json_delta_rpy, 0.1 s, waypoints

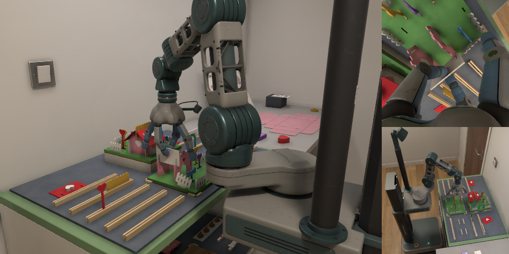R 449 8 120, 0 3 -100, 1 100 3, 0, tips 0 -7 156, 97 0 156, 0 8 156, -98 0 155. Base. Camera -152 761 470, 54 -80 -27, -83 -56 0

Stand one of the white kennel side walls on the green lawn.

{"arm": {"position": {"x": 0.1, "y": 0.2, "z": -10.0}, "rotation": {"roll": -0.2, "pitch": -0.1, "yaw": 0.0}, "thumb": {"thumb_x": 0.0, "thumb_y": 27.5, "thumb_z": -20.8}, "index": {"index_x": -0.4, "index_y": 0.0, "index_z": 0.2}, "middle": {"middle_x": 0.0, "middle_y": -40.0, "middle_z": -36.2}, "ring": {"ring_x": 0.4, "ring_y": 0.0, "ring_z": 0.2}}, "base": {"forward": 0.8, "left": 0.0, "turn_left": 0.0}}
